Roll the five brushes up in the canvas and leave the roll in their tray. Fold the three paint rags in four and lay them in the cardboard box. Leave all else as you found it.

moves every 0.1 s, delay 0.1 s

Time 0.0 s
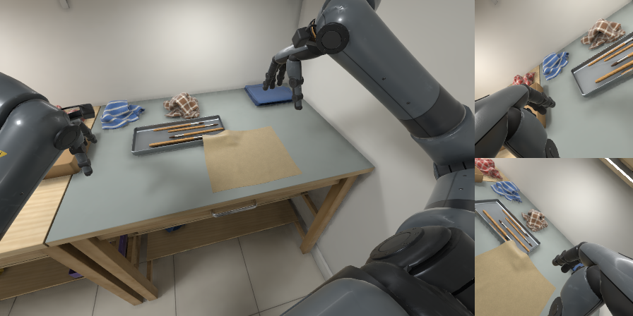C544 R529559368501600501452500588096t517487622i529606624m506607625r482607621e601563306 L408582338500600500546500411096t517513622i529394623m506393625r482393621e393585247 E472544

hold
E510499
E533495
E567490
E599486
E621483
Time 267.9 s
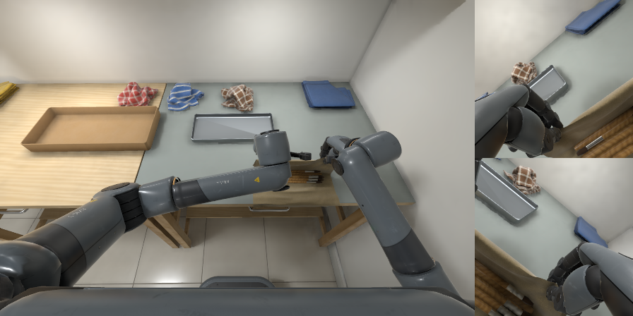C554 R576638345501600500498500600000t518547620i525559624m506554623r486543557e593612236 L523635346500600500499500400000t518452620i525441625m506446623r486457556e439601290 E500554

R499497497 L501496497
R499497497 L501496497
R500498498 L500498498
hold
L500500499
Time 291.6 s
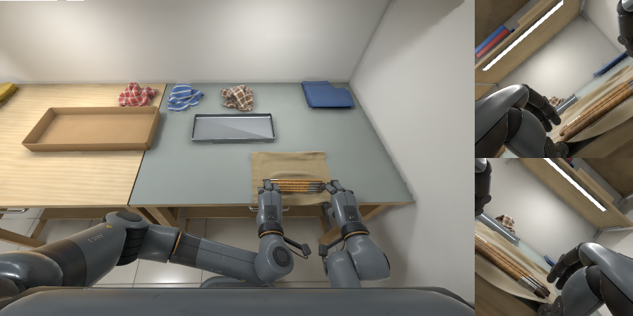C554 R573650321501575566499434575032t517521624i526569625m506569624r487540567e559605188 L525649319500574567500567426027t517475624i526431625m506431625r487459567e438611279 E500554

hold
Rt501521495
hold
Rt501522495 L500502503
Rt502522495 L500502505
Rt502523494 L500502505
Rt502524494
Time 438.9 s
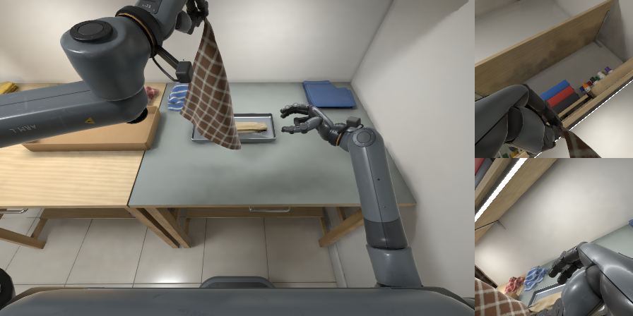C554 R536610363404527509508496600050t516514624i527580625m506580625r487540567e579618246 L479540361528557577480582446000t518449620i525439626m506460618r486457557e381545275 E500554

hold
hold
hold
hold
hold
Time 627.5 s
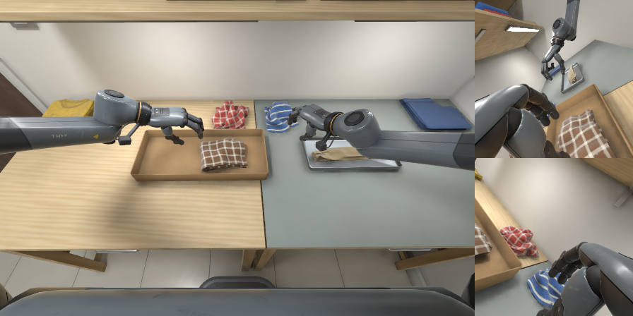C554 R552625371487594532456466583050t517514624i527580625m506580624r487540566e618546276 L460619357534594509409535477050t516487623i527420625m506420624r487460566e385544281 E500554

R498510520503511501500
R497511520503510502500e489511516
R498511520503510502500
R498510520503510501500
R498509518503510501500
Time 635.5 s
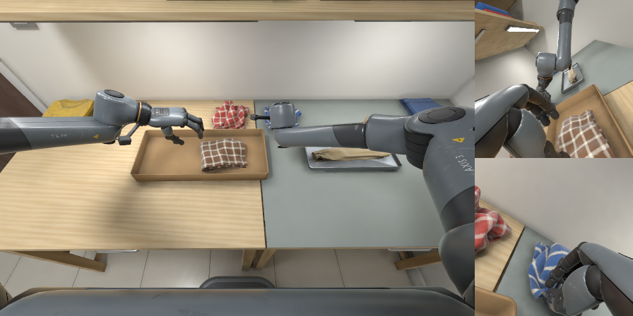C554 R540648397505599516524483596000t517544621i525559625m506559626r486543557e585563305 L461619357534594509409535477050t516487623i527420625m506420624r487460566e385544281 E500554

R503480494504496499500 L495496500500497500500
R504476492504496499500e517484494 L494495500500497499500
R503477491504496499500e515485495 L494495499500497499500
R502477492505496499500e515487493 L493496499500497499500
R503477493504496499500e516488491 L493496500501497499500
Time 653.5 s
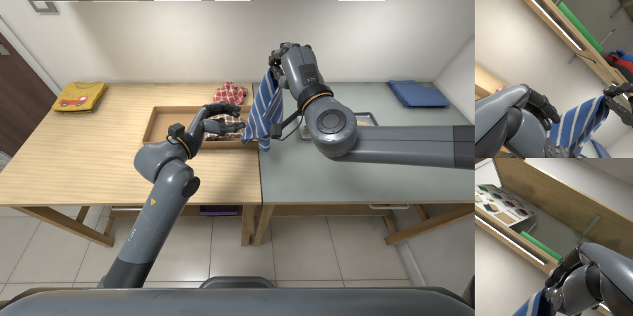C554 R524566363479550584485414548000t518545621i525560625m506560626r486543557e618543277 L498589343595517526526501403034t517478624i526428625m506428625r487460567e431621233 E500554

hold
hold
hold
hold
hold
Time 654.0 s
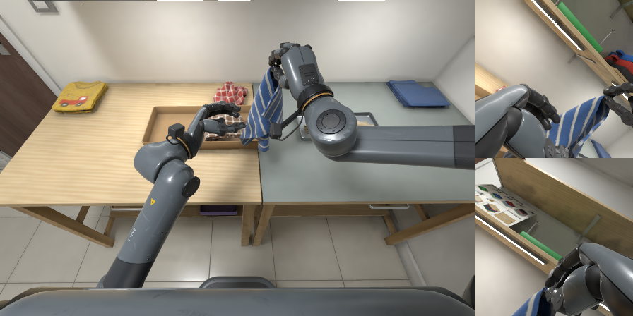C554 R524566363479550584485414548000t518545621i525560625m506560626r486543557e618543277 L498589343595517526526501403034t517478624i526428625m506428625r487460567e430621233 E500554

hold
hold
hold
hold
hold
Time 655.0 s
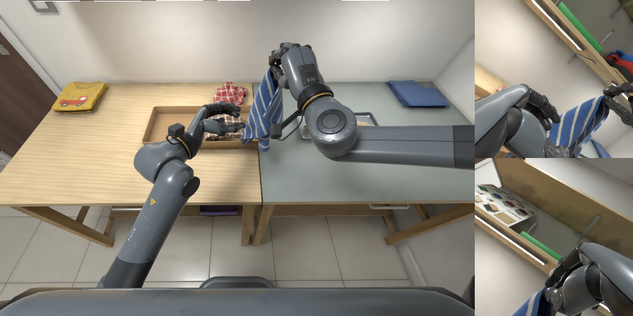C554 R524566363479550584485414548000t518545621i525560625m506560626r486543557e618543277 L498589343595517526526501403034t517478624i526428625m506428625r487460567e430621233 E500554

hold
hold
hold
hold
hold
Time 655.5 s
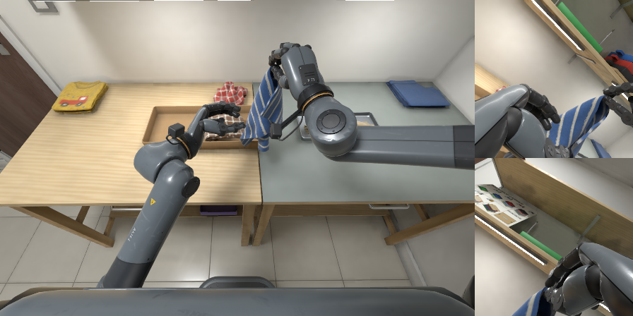C554 R524566363479550584485414548000t518545621i525560625m506560626r486543557e618543277 L498589343595517526526501403034t517478624i526428625m506428625r487460567e430621233 E500554

hold
hold
hold
hold
hold
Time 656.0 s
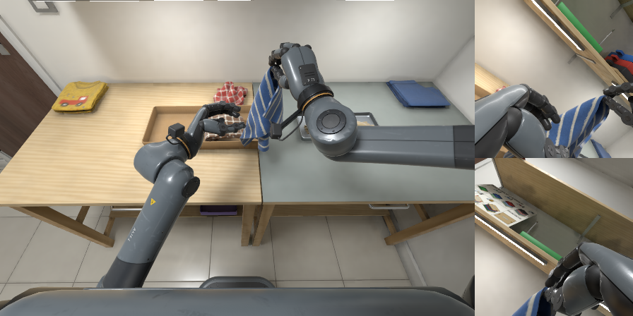C554 R524566363479550584485414548000t518545621i525560625m506560626r486543557e618543277 L498589343595517526526501403034t517478624i526428625m506428625r487460567e430621233 E500554

hold
hold
hold
hold
hold
L506500500500498500500e507502500
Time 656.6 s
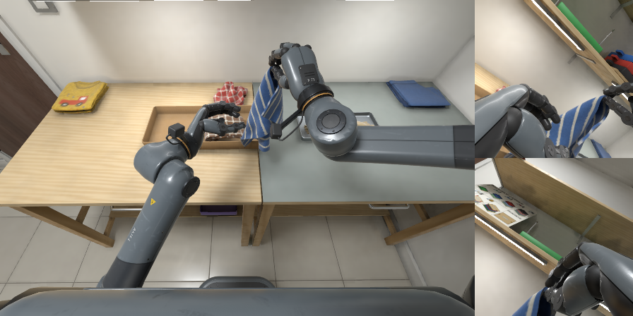C554 R524566363479550584485414548000t518545621i525560625m506560626r486543557e618543277 L498589343595517526526501403034t517478624i526428625m506428625r487460567e430621233 E500554

L512500500500497500500e514503499
L514500500500496500500e517503498
L514500500500496500500e517502497
L514500500500496500500e517501497
L514500500500496500500e517501497
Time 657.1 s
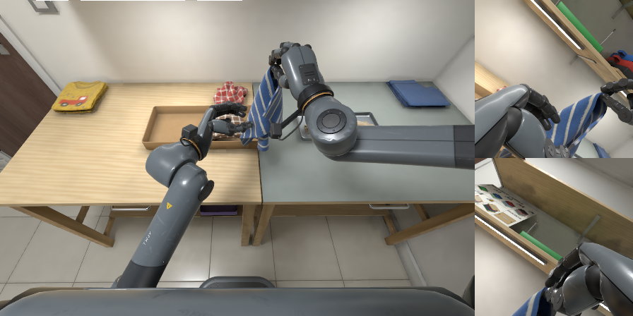C554 R524565363479550584485414548000t518545621i525560625m506560626r486543557e617543277 L504589343594517531531501405034t517478624i526428625m506428625r487460567e437622232 E500554

L514500499500496500500e517501497
L513500500500496500500e515500498
L511500502e509500502
L510501505e503500507
L509501506e501501510
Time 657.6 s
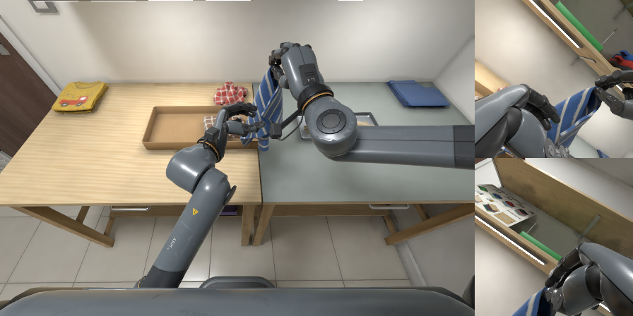C554 R524565363479550584485413548000t518545621i525560625m506560626r486543557e617543277 L511590344591518537537501407034t517478624i526428625m506428625r487460567e444623232 E500554

L509500506e500501511
L510500506e500500511
L510500506e500500511
L510500506e501500510
L509500505e501500510
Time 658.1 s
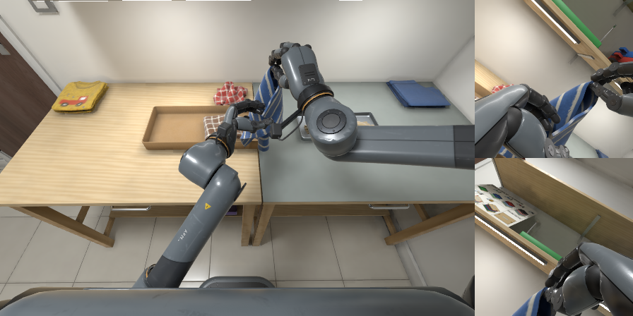C554 R524565363479550584485413548000t518545621i525560625m506560626r486543557e618543277 L516590347591517537537501407034t517478624i526428625m506428625r487460567e445623238 E500554

L505500503e500500506
L501500501e500500502
hold
Lt500497500i500504500m500503500
Lt500495499i500503499m500502499
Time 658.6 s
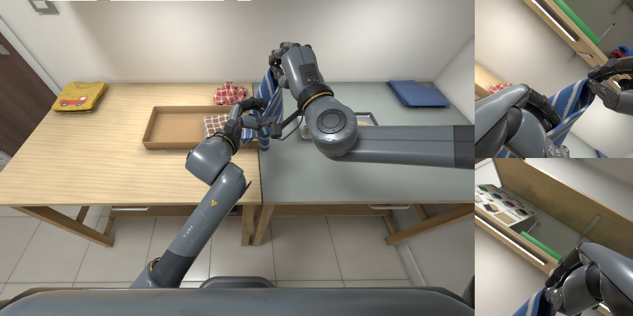C554 R524565363479550584485414548000t518545621i525560625m506560626r486543557e618543277 L518590349591518537537501407034t517478624i526428625m506428625r487460567e445623240 E500554

Lt501484496i499508498m500508497r500500498
Lt500499500i500501500m500501500r500501500
Lt501491498i500505499m500505499r500500499
Lt499506502i500498501m500498502r500500501
Lt500497500i500502500m500502500r500499499
Lt499504502i500499501m500500501r500500501
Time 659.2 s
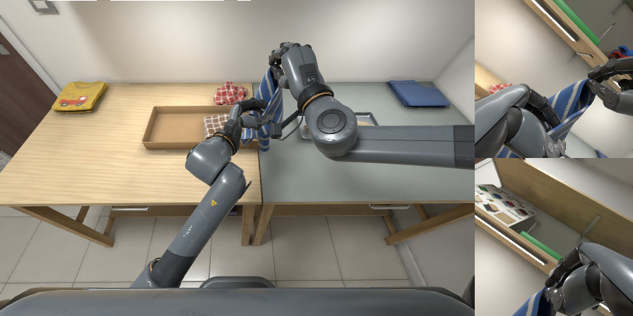C554 R524565363479550584485414548000t518545621i525560625m506560626r486543557e618543277 L518590349591517537537501407017t518468622i525435624m506434624r487460566e445623240 E500554

Lt500498500i500501500m500502500
Lt501485495i499508498m500508497r500500499
Lt500497500i500501500m500501500r500500501
Lt501490498i500505499m500504499r500500498
Lt499507503i500498501m500498502r500500501
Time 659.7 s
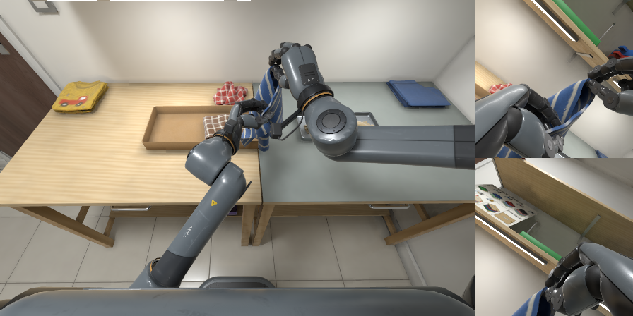C554 R524565363479550584485414548000t518545621i525560625m506560626r486543557e618543277 L518590349591517537537501407006t518461621i525439623m506439623r487460566e445623240 E500554

Lt499503502i500502501m500503501
Lt500499500i500501500m500501500r500500501
Lt502481493i499509497m500509496r500500498
Lt504468485i499516494m500515493r500500497
Lt504471485i499515494m500514493r500500497
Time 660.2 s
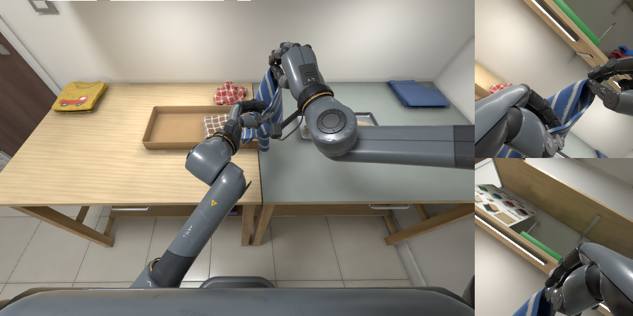C554 R524565363479550584485414548000t518545621i525560625m506560626r486543557e618543277 L518590349591518537537501407001t517459622i525441623m506442623r487460566e445623240 E500554

Lr500500497
Lt505473485i499516493m500512494r500500497
Lt505473485r500500497
Li499517493r500500497
hold
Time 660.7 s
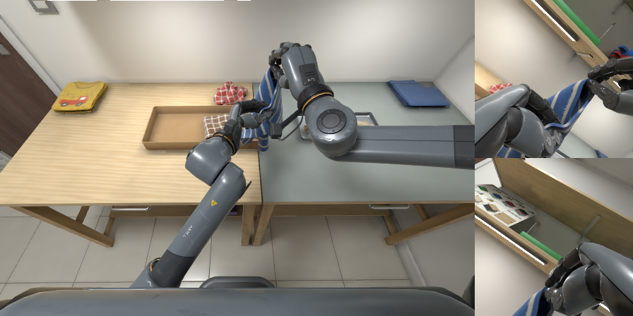C554 R524565363479550584485414548000t518545621i525560625m506560626r486543557e618543277 L518590349591518537537501407000t517456621i525441624m506445622r487460561e445623240 E500554

Lr500499497
hold
L499500500
Lr500499499
L499500500
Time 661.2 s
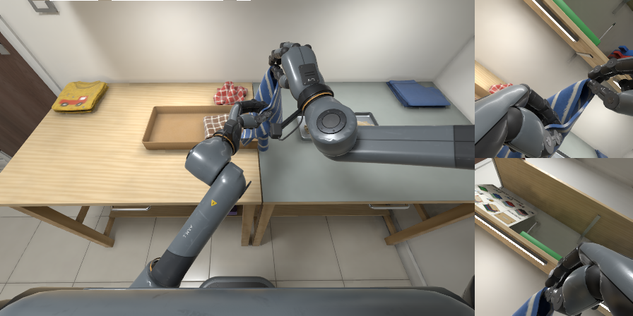C554 R524565363479550584485414548000t518545621i525560625m506560626r486543557e618543277 L518590349591518537537501407000t517456621i525441624m506445622r487459557e445623240 E500554

Lr500499499
Lt505472485
hold
Lm500513494
hold
Li499518493
hold
hold
Lt505471484m500513493
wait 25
R501500499t503526485m500481489 L498498501e495500503
R502500499499500500500t502516493i499485495m500486493r500499503 L497496501e491499506
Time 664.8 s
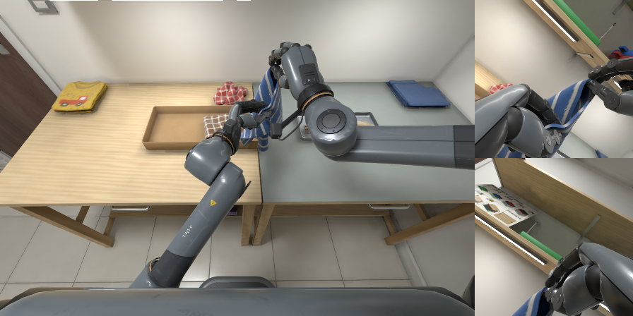C554 R524565363479550584485414548000t518545621i525560625m506560626r486543557e618543277 L518590349591517537537501407000t516456621i525441624m506446622r486457556e445623240 E500554

R502500499498500500500t499496500i500499498m500499497r500497506 L496496501e489499507
R501499499t498483502i501506499m500506498r500499507 L497497501e490499507
Rt498482502i501507499m500508499r500500506e502507497 L498498500e493500504
Rt499485502r500500505e503517496 L499499500e497500502
Rt500495501m500503501e502522496
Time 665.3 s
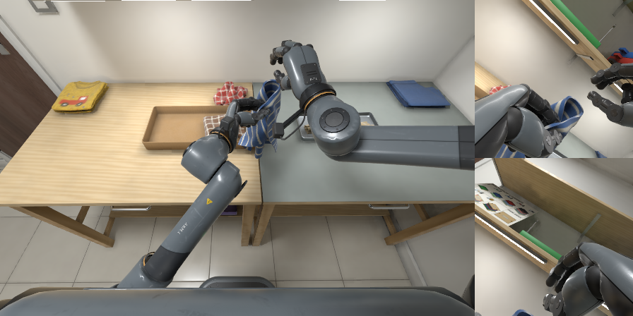C554 R525565363479552583485414549016t517532623i525564624m506564624r487541564e618543275 L517588349591517537537501407000t516456621i525442624m506445622r486457556e440622243 E500554

Re502525495
R500500499m500499500e501526495
Rt500501500m500499500e501526494
Ri500499500e499530494
Re497531494
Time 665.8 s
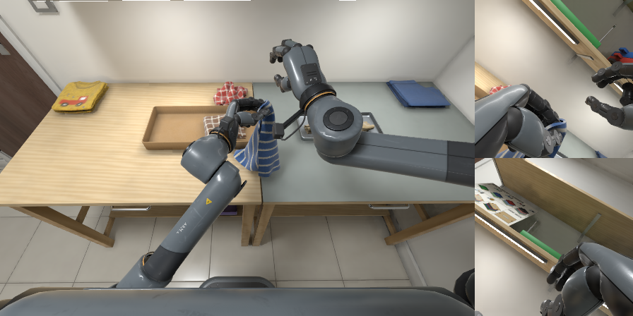C554 R525565362479552583485415550024t517527624i525567624m506567625r487540567e619556273 L516588349591518537537501407000t516456621i525442624m506445622r486457556e440622244 E500554

Re496532493
Rt500499500i500501500m500501500e493534493
R501500500500500500500t500495500i501506500m500506500e494525494 L499499500
R501500500499500500500e498510497 L498498500e494499504
R508501499497500501500t500496500 L494494502500501500500e485498510
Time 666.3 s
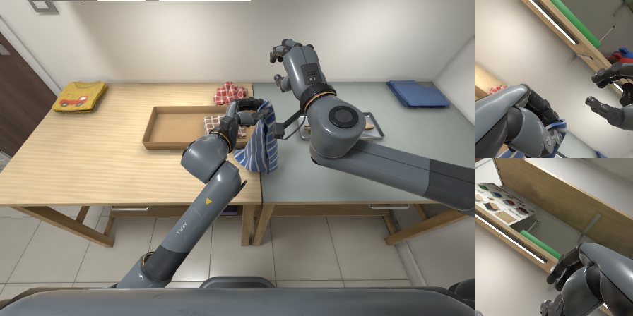C554 R525566362479552583485415550026t517525624i525568624m506568625r487540567e617572269 L516588349591518537537501407000t516456621i525442624m506445622r486457556e440622244 E500554

R518503497493500504500 L488490505500503500500e476495517
R524505496491499506500 L485487506500505501500e471493521
R525504496491499507500 L485486506499506501500e471490521
R526504497490499507500 L485485506499506501500
R525505498490499506500 L485485507500506501500
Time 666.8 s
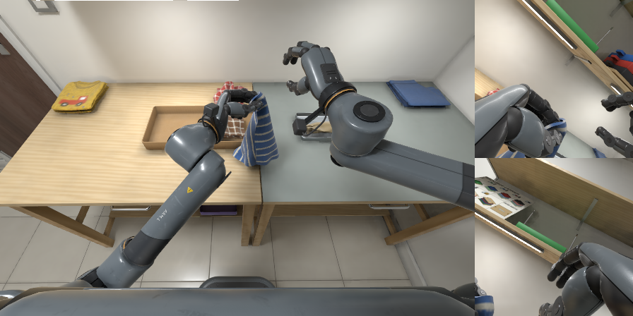C554 R534568361474560576491420560034t517522624i526572624m506572625r487540567e623564260 L510583351593519531531500405000t516456621i525442624m506446622r486457556e428619252 E500554

R525505498491499506500 L485486507500506501500
R524505498491499506500 L485487507500506502500
R520508498490499507500 L487487506500505502500
R514511499490497509500 L490488504500504502500
R511513501491496511500 L492490504500503502500
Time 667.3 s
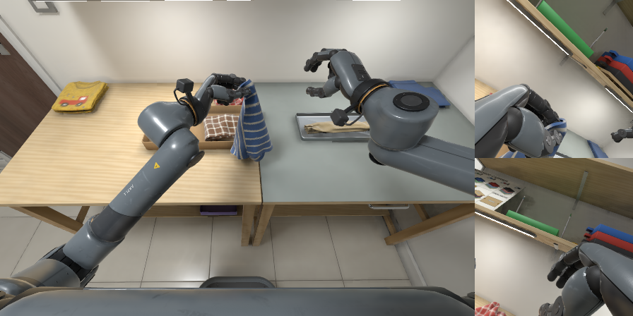C554 R546572359464569563498432573034t517522624i526572624m506572625r487540567e627552248 L503576355596521521521501402000t516456621i525442624m506446622r486457556e414612262 E500554

R510515502491496511500 L493491504500503502500
R510515503491496511500 L494490504500503502500
R510515502491496511500 L494490503499503502500
R509515501491496511500 L493490503499503502500
R509516501491495510500 L493490503500503502500
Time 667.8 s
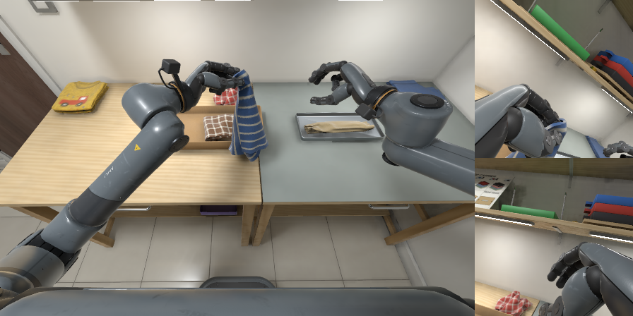C554 R551580359446569548505445584034t517522624i526572624m506572625r487540567e627555243 L499571357596525515515501401000t516456621i525442624m506446622r486457556e407605267 E500554

R510516502491495510500 L493490503
R510516501491496511500 L492490503500502502500
R510515501491496511500 L492490503500503502500
R510515501491496510500 L493491503500503502500
R510515501491496510500 L493491503500503502500
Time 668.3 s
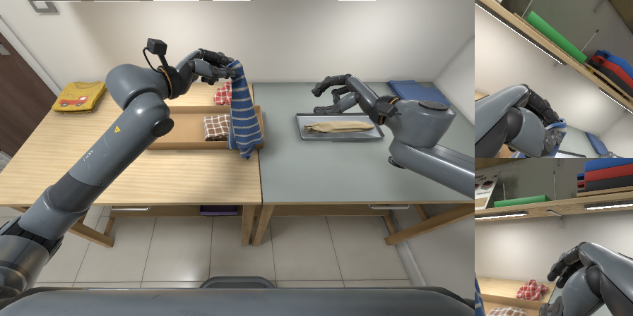C554 R555588359429563531506462592034t517522624i526572624m506572625r487540567e627558243 L495566358596528510510501401000t516456621i525442624m506446622r486457556e401598271 E500554

R510515501491496511500 L493490503500503502500
R510516501491496511500e499505506 L493490503500503502500e489484506
R509516501491495511500e499506507 L493491504500503502500e489484505
R509517501491495510500 L492491504500503502500
R509517501491496510500 L492491503499503502500
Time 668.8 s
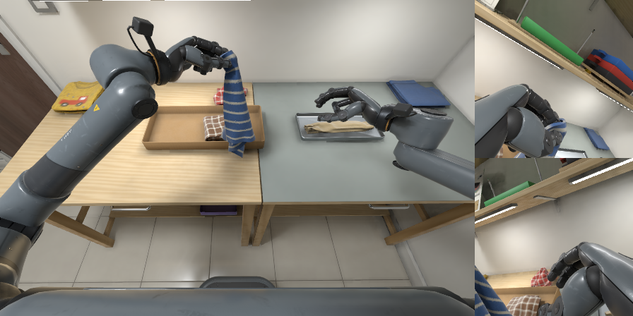C554 R559596359415551515505479598034t517522624i526572624m506572625r487540567e627560246 L491561360595531505505501400000t516456621i525442624m506446622r486457556e395590274 E500554

R509517501491496511500 L492490503500503502500
R509516501491496511500 L492490503500502502500
R507512501493497507500 L495492502500502501500
R503506500497498503500 L498496501
hold
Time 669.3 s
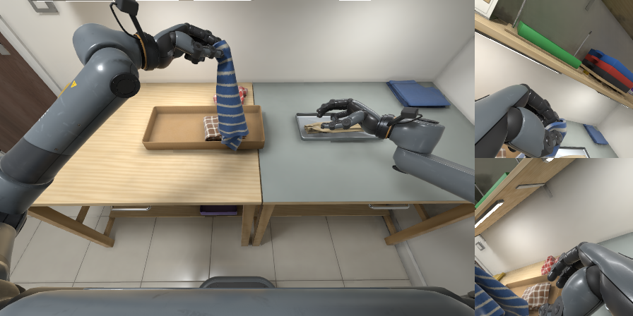C554 R563604358407536501500495600034t517522624i526572624m506572625r487540567e625563251 L488556361594534500500501400000t516456621i525442624m506446622r486457556e392584276 E500554

Li499518492
hold
hold
hold
hold
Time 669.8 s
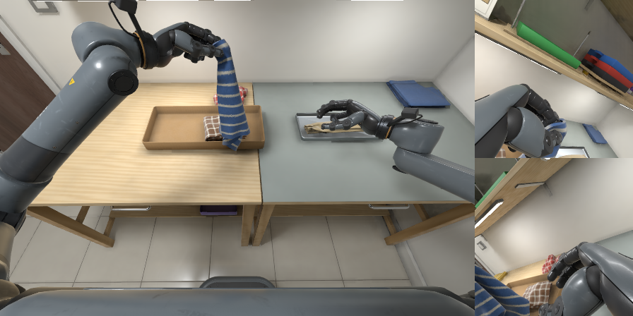C554 R563605358406535501499495600034t517522624i526572624m506572625r487540567e625563251 L487556362594534500500501400000t516456621i525442624m506446622r486457556e392584276 E500554

hold
hold
hold
hold
hold
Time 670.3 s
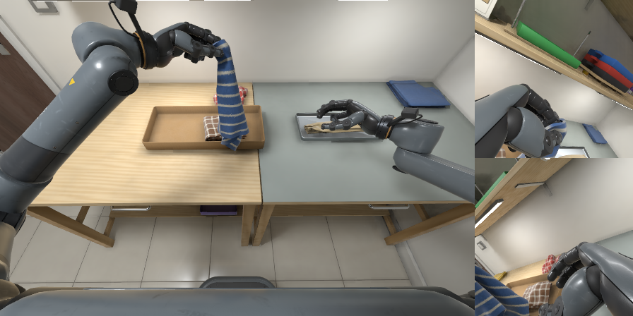C554 R563605358407536501499495600034t517522624i526572624m506572625r487540567e625563251 L488556362594534500500501400000t516456621i525442624m506446622r486457556e392584276 E500554

hold
hold
hold
hold
hold
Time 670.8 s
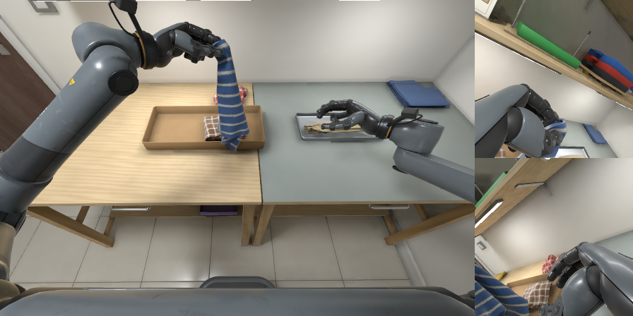C554 R563605358407536501499495600034t517522624i526572624m506572625r487540567e625563251 L488556362594534500500501400000t516456621i525442624m506446622r486457556e392584276 E500554

hold
hold
hold
hold
hold
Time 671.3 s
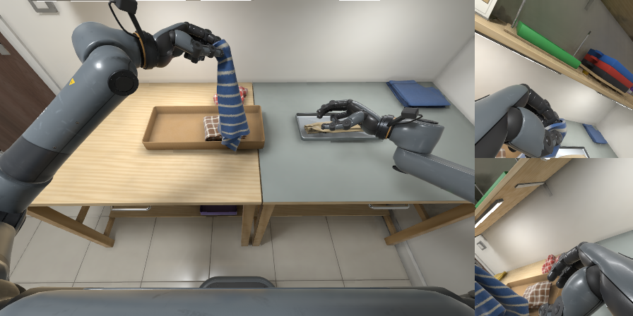C554 R563605358407536501499495600034t517522624i526572624m506572625r487540567e625563251 L488556362594534500500501400000t516456621i525442624m506446622r486457556e392584276 E500554

hold
hold
hold
hold
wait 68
R499501500 L500499500501501504500
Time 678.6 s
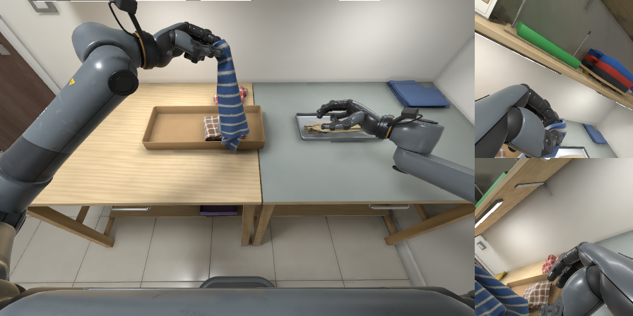C554 R563605358407536501499495600034t517522624i526572624m506572625r487540567e625563251 L488556362594534500500501400000t516456621i525442624m506446622r486457556e392584276 E500554

R497503501499500501500 L501499500503502509500
R496504501 L501498500504502511500
R496503500500499502500 L501499500503502511500
R496503499 L501499500503502510500
R496504500500499501500 L502499499504503510500
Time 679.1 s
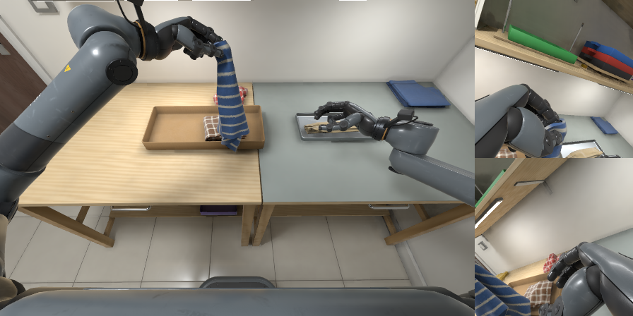C554 R561606359406533500498496600034t517522624i526572624m506572625r487540567e625565252 L488556362587549499496505400000t516456621i525442624m506446622r486457556e391578279 E500554

R496504500 L502499499504503511500
R496504500500499501500 L502498499503502511500
R497504500 L502498499503502510500m500513493
R497504500499500501500 L502499500504503510500
R497503500499500502500 L501499500504503511500
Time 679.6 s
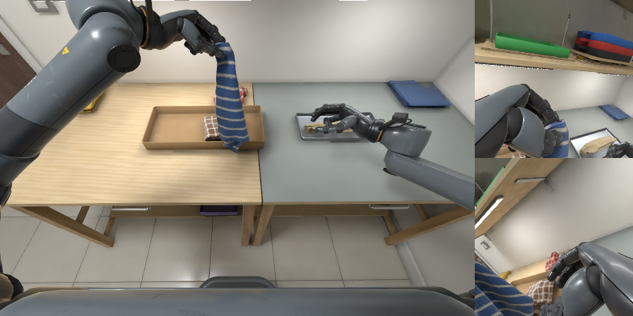C554 R559608359405532498497496600034t517522624i526572624m506572625r487540567e624567253 L488556361576565499490510401000t516456621i525442624m506446622r486457556e391572284 E500554

R496503500500499502500 L501498499503502511500
R496504500500499501500 L501498499503502510500
R497504500 L502498499504503510500
R497504500500499501500 L502499499504503511500
R496504500 L502499499503502511500
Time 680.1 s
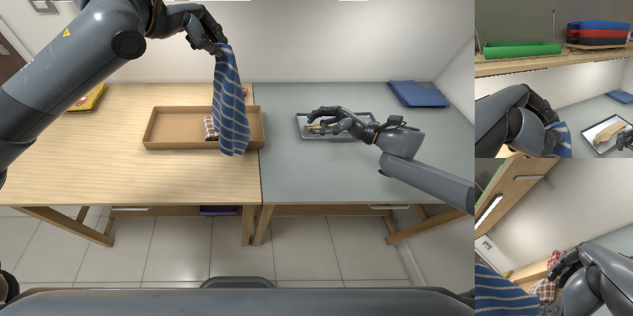C554 R557610359405530497496497600034t517522624i526572624m506572625r487540567e623569254 L489555361562578501483515403000t516456621i525442624m506446623r486457556e392566288 E500554

R496504500499499501500 L502499499503502510500
R497503500 L502499499504503510500
R497503500500500501500 L502499499504503511500
R496503500500500502500 L502499499503502511500
R497503500 L503499499503502510500
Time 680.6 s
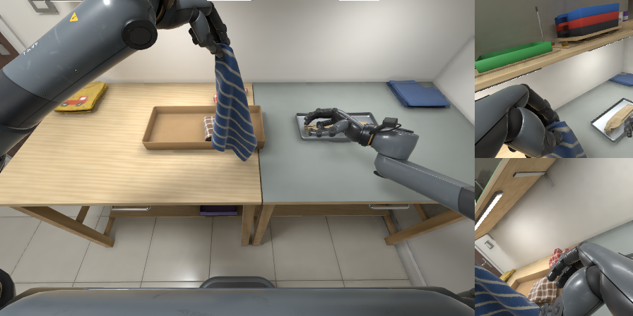C554 R555612359404528496495497600034t517522624i526572624m506572625r487540567e622572255 L489555361545589503475516405000t516456621i525442624m506446623r486457556e394560292 E500554

R497504500500499501500 L503500500503502510500
R496504500500499501500 L503500499504503511500
R496503500499499501500 L502500499504503511500
R496503499499499501500 L502499499504502510500
R496503499500499501500 L502500499503502510500
